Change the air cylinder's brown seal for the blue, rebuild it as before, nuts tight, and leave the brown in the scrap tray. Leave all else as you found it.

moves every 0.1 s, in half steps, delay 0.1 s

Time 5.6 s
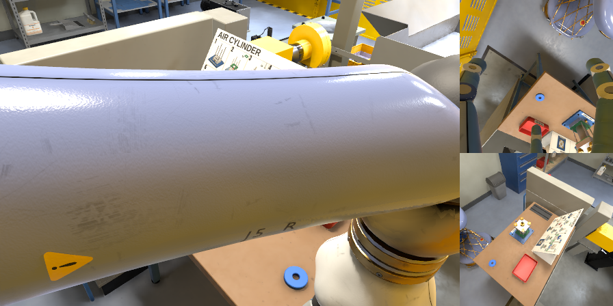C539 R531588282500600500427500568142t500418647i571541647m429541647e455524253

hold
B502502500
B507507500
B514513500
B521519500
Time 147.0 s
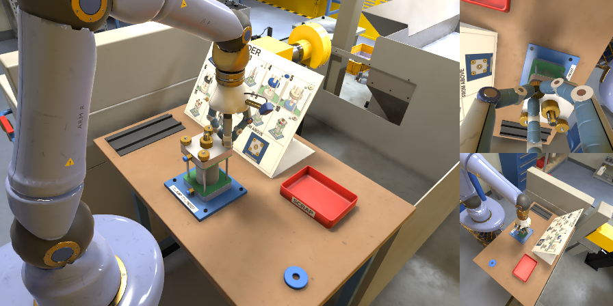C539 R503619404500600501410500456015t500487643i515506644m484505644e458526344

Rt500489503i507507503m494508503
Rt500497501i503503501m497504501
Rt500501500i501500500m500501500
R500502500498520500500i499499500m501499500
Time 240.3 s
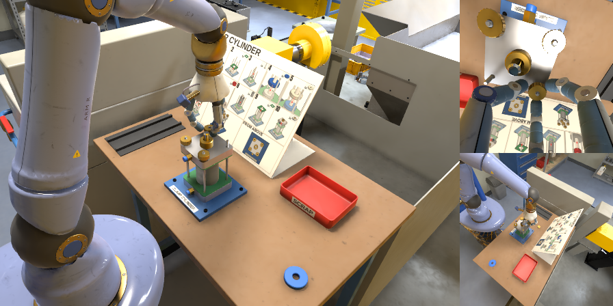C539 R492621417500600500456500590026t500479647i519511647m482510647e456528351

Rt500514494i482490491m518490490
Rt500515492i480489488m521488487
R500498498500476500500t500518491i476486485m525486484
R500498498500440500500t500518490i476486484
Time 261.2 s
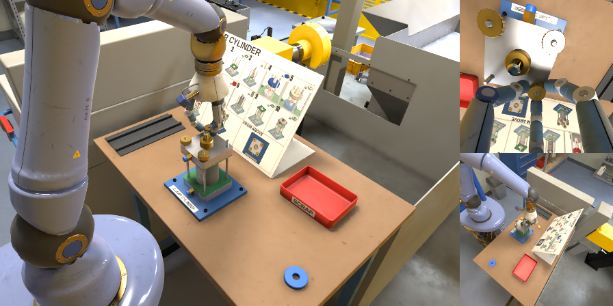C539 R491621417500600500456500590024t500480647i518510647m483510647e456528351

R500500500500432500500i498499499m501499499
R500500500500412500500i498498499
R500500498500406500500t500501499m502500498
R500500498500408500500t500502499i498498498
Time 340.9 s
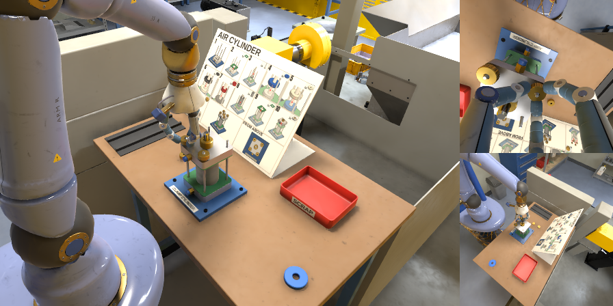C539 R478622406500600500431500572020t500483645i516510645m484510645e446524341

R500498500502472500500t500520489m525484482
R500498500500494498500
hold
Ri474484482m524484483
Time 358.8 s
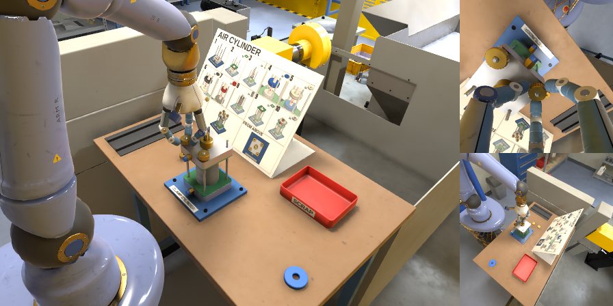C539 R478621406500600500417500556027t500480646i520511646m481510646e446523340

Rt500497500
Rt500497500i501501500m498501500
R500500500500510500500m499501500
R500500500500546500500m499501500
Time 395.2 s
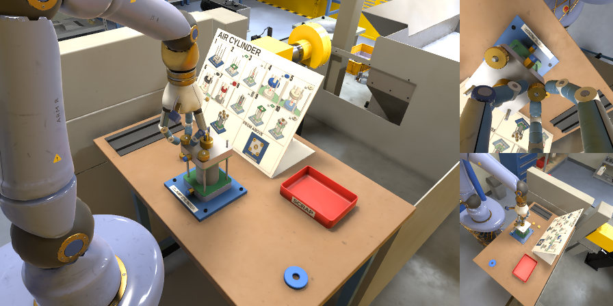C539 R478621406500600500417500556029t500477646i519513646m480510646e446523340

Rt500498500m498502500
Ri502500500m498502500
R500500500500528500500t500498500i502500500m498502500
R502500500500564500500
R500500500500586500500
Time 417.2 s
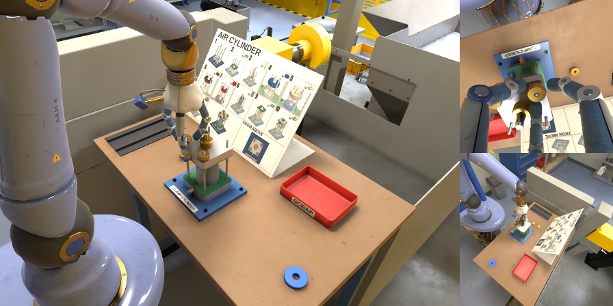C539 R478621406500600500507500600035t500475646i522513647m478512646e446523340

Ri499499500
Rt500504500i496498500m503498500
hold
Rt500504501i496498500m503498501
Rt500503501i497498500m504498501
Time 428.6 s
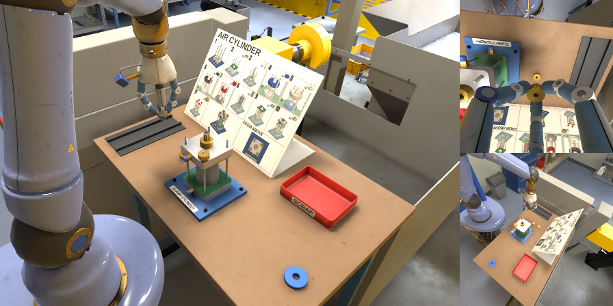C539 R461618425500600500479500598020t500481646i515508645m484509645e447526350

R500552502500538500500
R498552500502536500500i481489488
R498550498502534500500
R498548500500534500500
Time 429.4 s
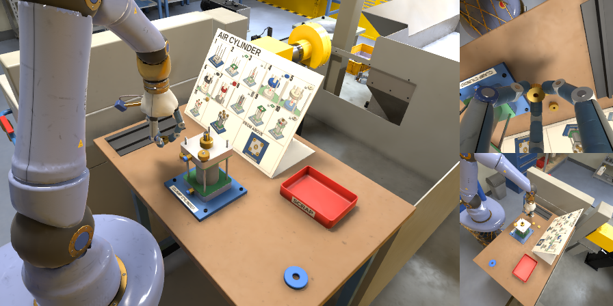C539 R460640425500600500524500597020t500481646i515508645m484509645e450530360

R498540500
R500538502500500500500
R500536500
R500532498t500514493i486491492m516488491
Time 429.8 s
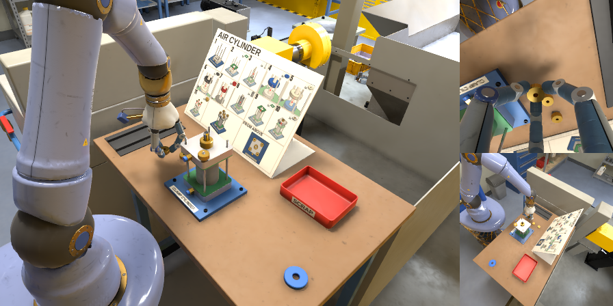C539 R460648426500600500524500597020t500481646i515508645m484509645e451532365

R500528496m515489491
R500526498t500512494i488493493m513490492
R500524500i488493494
R498520500t500513494
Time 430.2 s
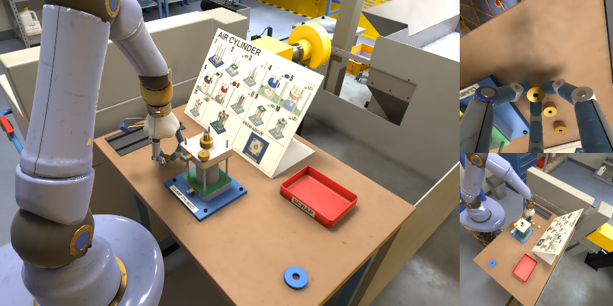C539 R460655425500600500524500597021t500481646i515509645m484509645e453534368

R500510500i487492493m514489491
hold
R500500498
hold
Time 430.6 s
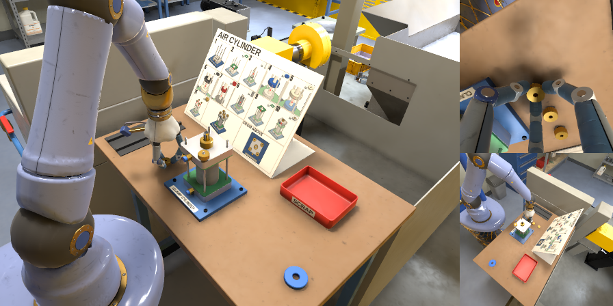C539 R460656425500600500524500597021t500481646i515509645m484508645e453535369

hold
R500502500
R500504500
R500506500
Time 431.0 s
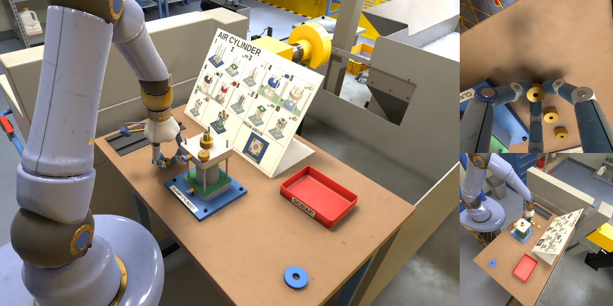C539 R460657425500600500524500597021t500481646i515509645m484508645e453535370

R502508500
R502508500
R500506498i488491493m514490492
R500506498
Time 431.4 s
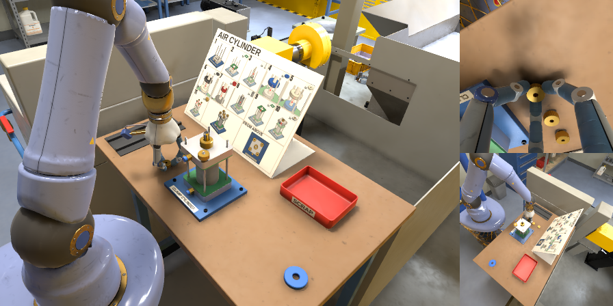C539 R460659425500600500524500597021t500481646i515508645m484508645e453536371

R500506500
R500498500t500515493i486490492m516488490
Rt500516492i484490491m517488489
hold
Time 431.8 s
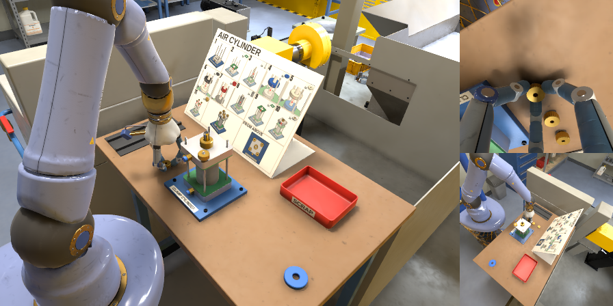C539 R460659425500600500524500597020t500481646i515508645m484509645e453536371

hold
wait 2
R500500500t500512495i489493494m512491493
Rt500503499i497498499m504497499
Rt500499500i501500500m499500500
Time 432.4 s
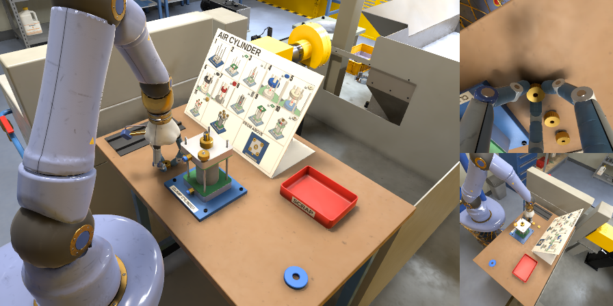C539 R460659425500600500524500597021t500481646i515508645m484509645e453536371

Rt500499500i501501500m499501500
Rt500498500i501501500m499501500
Rt500498500i502501500m498501500
Rt500494500i507504500m494503500
Rt500494500i507504500m493504500
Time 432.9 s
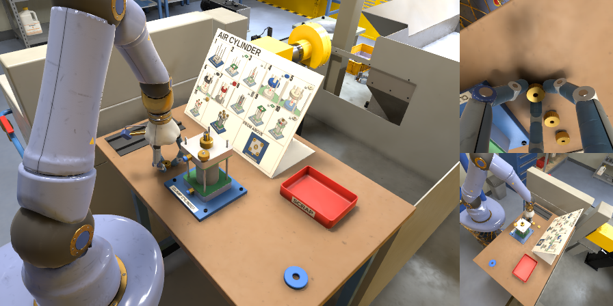C539 R460659425500600500524500597027t500477646i518510646m481510646e453536371

Rt500495500m495503501
Ri503502501
Rm499501501
hold
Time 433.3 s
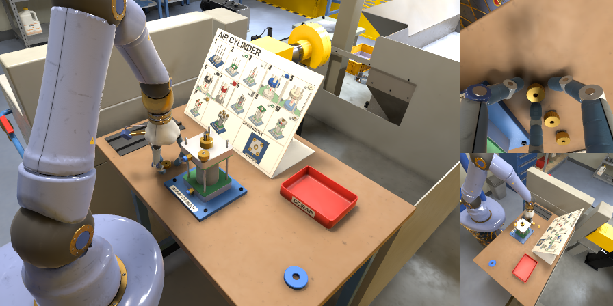C539 R460659425500600500524500597041t500472646i525514647m475514647e453536371

hold
R500490500500502500500
R500478500
R502470500500502500500
R502466498500504500500
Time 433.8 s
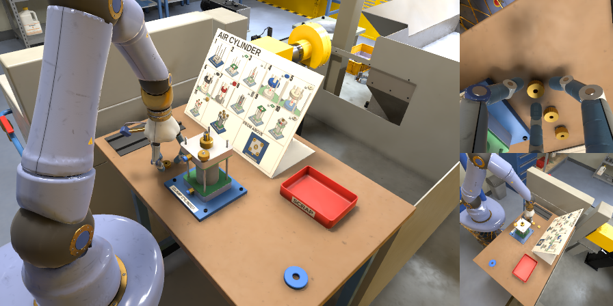C539 R460655425500600500525500597041t500471646i525514647m475514647e452534368

R500462500500504500500
R500458500500504500500
R502454500500506500500
R502450500500506500500
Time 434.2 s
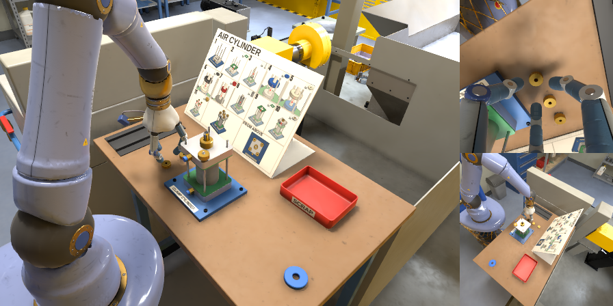C539 R460645425500600501529499596041t500471646i525514647m475514647e450531363

R500446500500506500500
R498444500498506500500
R498440500498506500500
R500438500500506502500
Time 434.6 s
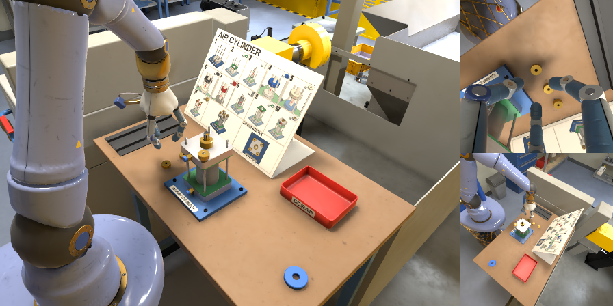C539 R460633425501600500533500594041t500471646i525514647m475514647e448528356

R500436500500506502500
R500434500498506500500
R504434496498506500500
R511436489500506500500
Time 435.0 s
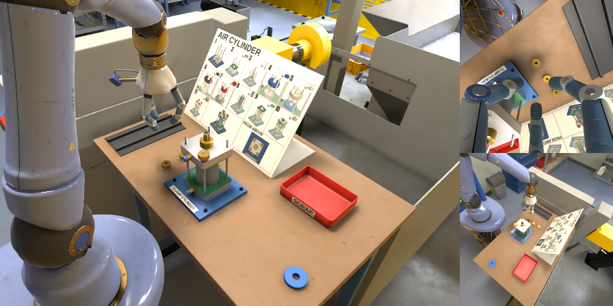C539 R460618425500600500538500593041t500471646i525514647m475514647e446526350

R525450474500508500500
R534466461500508500500
R541484454500508500500
R544496450498506500500
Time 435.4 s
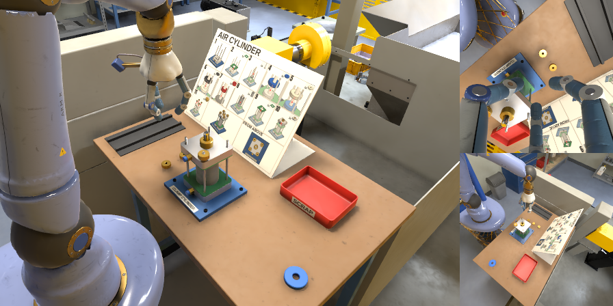C539 R467610417500600501543499590041t500471646i525514647m475514647e444524342

R544502450498506500500
R543502452498506500500
R543500452498508500500
R543500452500508500500
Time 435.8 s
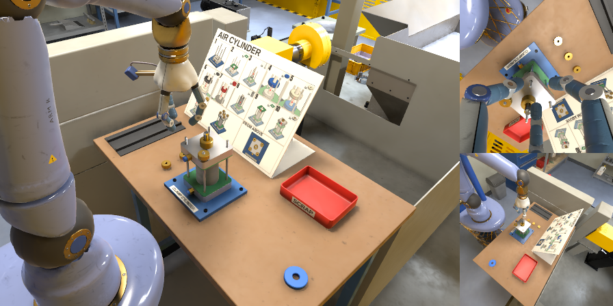C539 R477611406500600500548500588041t500471646i525514647m475514647e443523337

R541498454500506500500
R539498458498506500500
R538500462498506498500
R534506463
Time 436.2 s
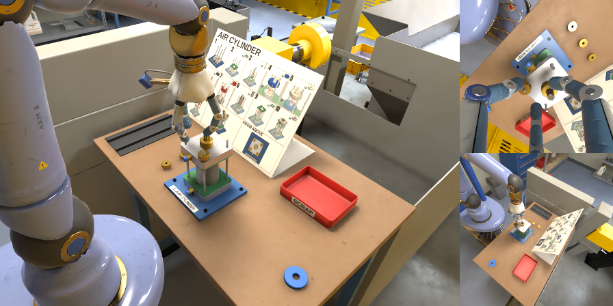C539 R485610397500600500552500586041t500471646i525514647m475514647e442522333

R525518473500504500500
R516528484500506500500
R509534493
R504532496498504500500
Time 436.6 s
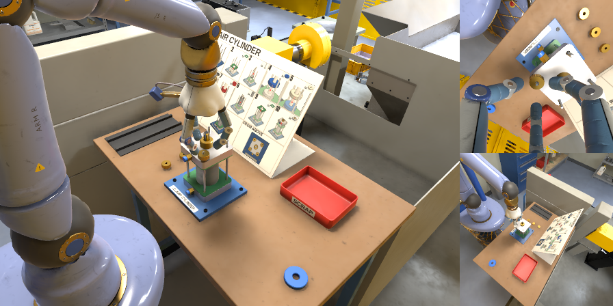C539 R489616392500600500554500584041t500471646i525514647m475514647e443522333

R502528498
R500522500500502500500
R498512500
hold
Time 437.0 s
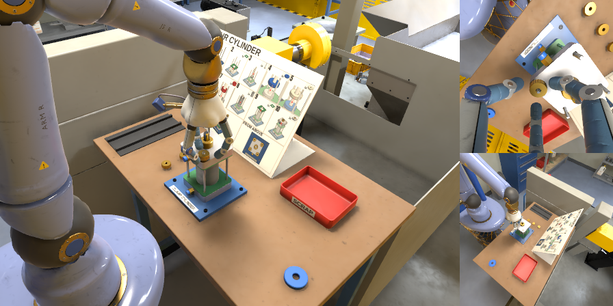C539 R490621392500600500556501583041t500471646i525514647m475514647e444523335

R500500500
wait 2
R500500502
R498502504
R498504504
R498504502
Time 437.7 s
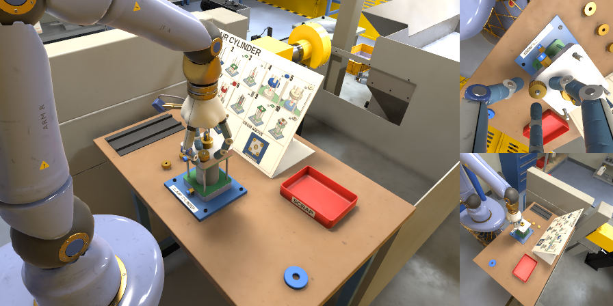C539 R489621393500600500556500583041t500471646i525514647m475514647e444523336

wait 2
R500500500
hold
Rt500502500i497499500m503499500
Rt500508500i495498500m505497500
Rt500504500i495498500
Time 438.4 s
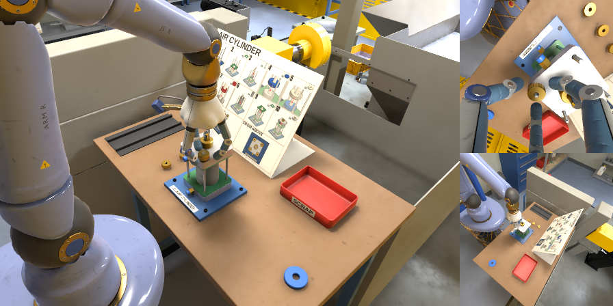C539 R489622393500600500556500583039t500473646i524514647m476514647e445523336

Rt500505500i495497500m505497500
Rt500504500i495497500m505497500
Rt500510496i488493494m513493494
Rt500501500i498499500m502499500
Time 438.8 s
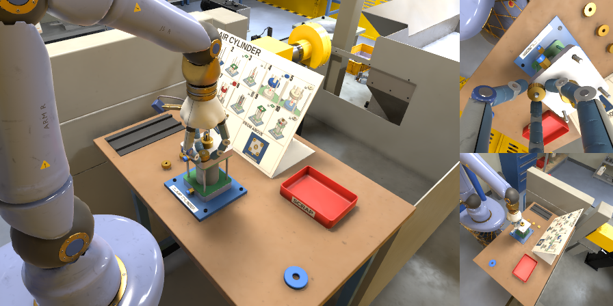C539 R489622393500600500556500583025t500480646i518510647m482510647e445523336

Rt500506498i492495496m509495496
Rt500513495i483490491m517490491
Rt500519490i476486484m524486484
R500500500500494500500t500516492i480488488m521488487
R500500500500462500500t500513494i484490491m517490490
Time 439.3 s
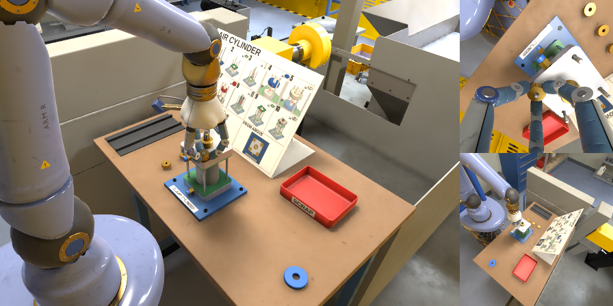C539 R489622393500600500555500583020t500482646i515509646m484509646e445523336

R498500500500428500500t500511495i485491492m516490491
R498500500500410500500i486492493m515491492
R500500500500406500500
R502500500500408500500t500506498i492495496m510494495
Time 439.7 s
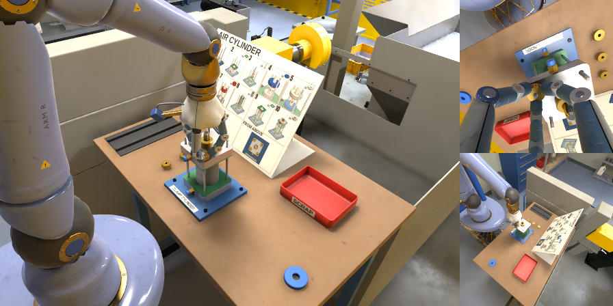C539 R489622393500600500504500600014t500484645i511507644m486508645e445523336

R502500500500416500500t500504499i495497498m507495497
R502500500500448500500t500503499i497498499m504496498
Rt500501499i499499499m502497498
Ri499500500m501497499
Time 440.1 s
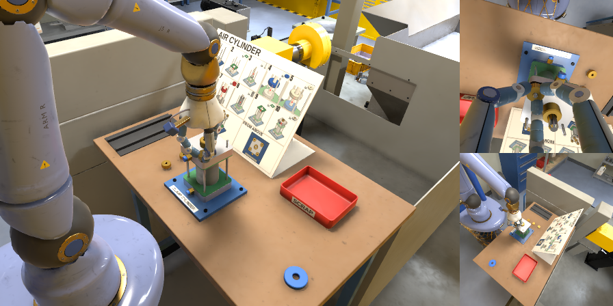C539 R489622393500600500456500590015t500484645i512507645m487509645e445523336

Rt500499500i500501500m500498500
hold
Ri500499500m500499500
Ri500499500m500501500
Rt500499500i501500500m499501500
Rt500498500m498501500
Rt500497500i502501500m498502500
Rt500495500i506504500m495503500
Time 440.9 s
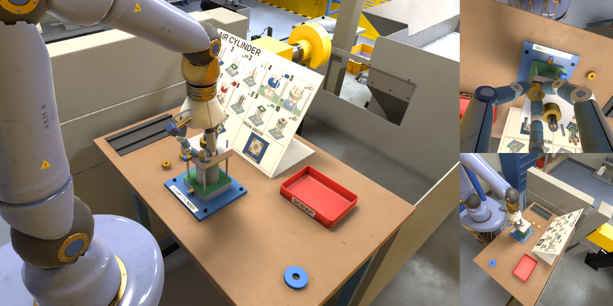C539 R489622393500600500456500590021t500480645i515508646m484510646e445523336

Rt500495500i506504500m495503500
Rt500496501i506503501m495502501
hold
R500500500502506500500i502501501
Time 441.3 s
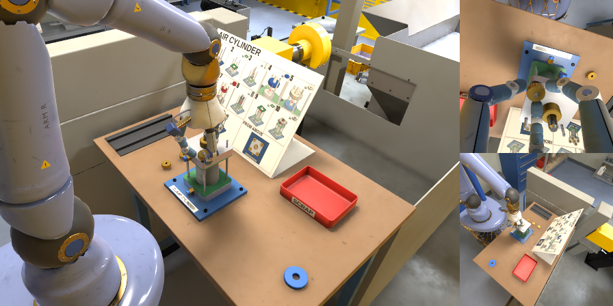C539 R489622393500600500457500590033t500475646i521512646m479512646e445523336

R500500500502538500500t500499500
R500498500500572500500
R498500500500590500500
R498500500500594500500
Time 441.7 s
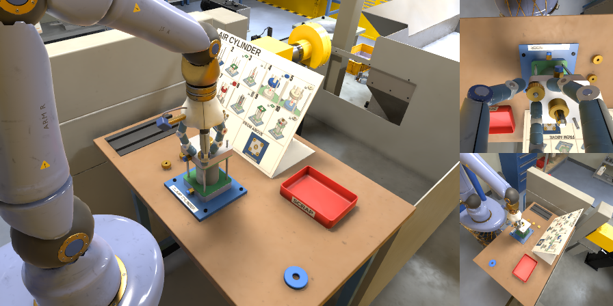C539 R489622393500600500501500600035t500474646i522512647m478512647e444523335

R500500500500592500500
R502500500500584500500
R502500500500552500500
hold
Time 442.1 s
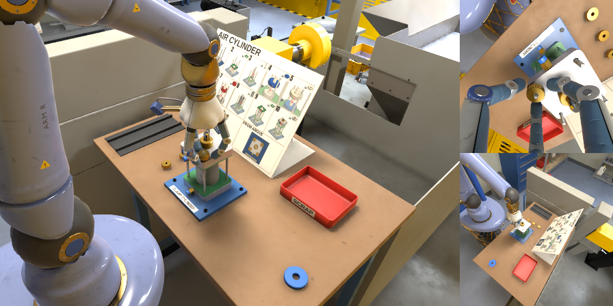C539 R489622393500600500556500583035t500474646i522512647m478512647e444523336

hold
hold
Rt500504500i496498500m504497500
hold
Rt500504500i495497500m505497500
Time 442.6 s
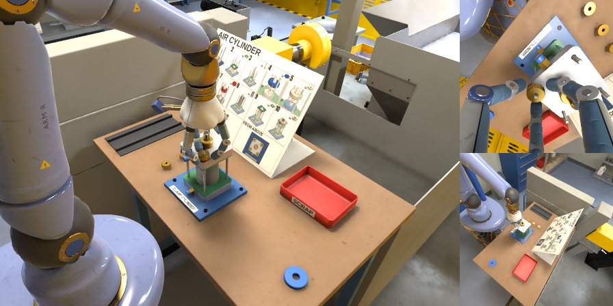C539 R489622393500600500556500583029t500477646i519511647m481511647e444523336

Ri499500500m501500500
Rt500508497i488493494m512493494
Rt500517492i478487486m523487486
R498498500500480500500t500513494i483490490m518490489
